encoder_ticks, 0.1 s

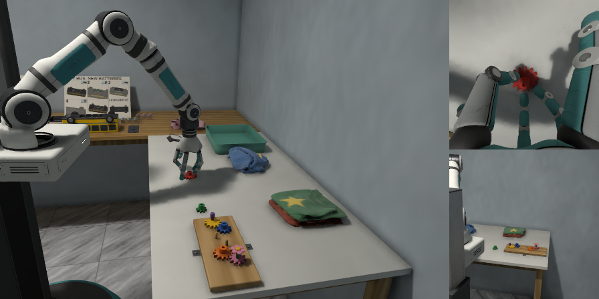R joints -32 44 98 0 38 28, 530 290 36, 0 0 -100, 100 7 0, 36, tips 0 -26 146, 112 -37 129, 15 21 146, -15 21 147, -113 -37 129. Torso joints 652. Camera 536 -949 589, 11 93 -35, 99 -10 4
1688,2549,3168,2047,2475,2363,36,0,-26,146,112,-37,129,15,21,146,-15,21,147,-113,-37,129,652

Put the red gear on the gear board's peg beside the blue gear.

1689,2559,3165,2047,2467,2363,28,0,-23,146,112,-37,130,14,18,146,-12,17,147,-113,-37,130,652
